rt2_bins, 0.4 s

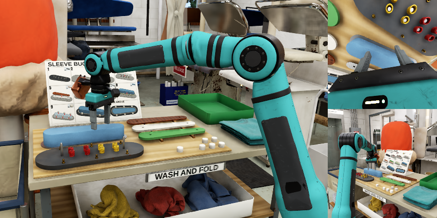R 817 119 92, 0 0 -100, -19 98 0, 67. Base. Camera -37 863 490, 58 -76 -29, -79 -61 4

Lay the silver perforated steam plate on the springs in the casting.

0 214 108 125 128 127 233 99 128 128 128
